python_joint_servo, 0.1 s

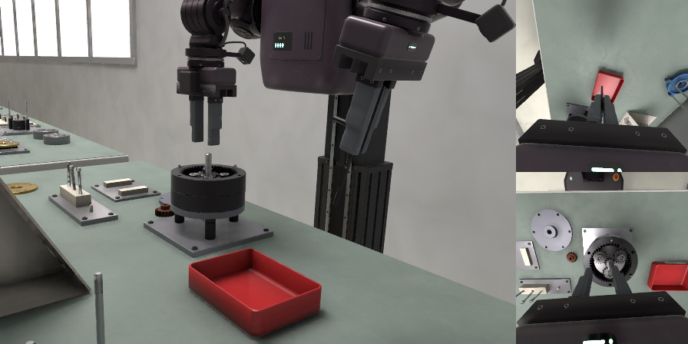R joints 118 2 -113 102 -62 23 6, 398 55 171, -1 1 -100, -7 100 1, 36. L joints 142 70 -144 91 -81 29 24, 460 428 222, 4 -26 -97, 99 14 0, 5. Torso joints 777. Base. Camera 855 725 293, -64 -74 -22, -76 65 4
right.servo_j([2.065, 0.034, -1.977, 1.777, -1.082, 0.406, 0.109])
right.gripper.move(0.036)
left.servo_j([2.486, 1.222, -2.506, 1.584, -1.406, 0.514, 0.418])
left.gripper.move(0.005)
torso.move(0.777)
base.move(0.000, 0.000, 0.000)

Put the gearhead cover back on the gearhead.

right.servo_j([2.093, 0.143, -1.989, 1.924, -1.071, 0.373, 0.030])
right.gripper.move(0.043)
left.gripper.move(0.000)
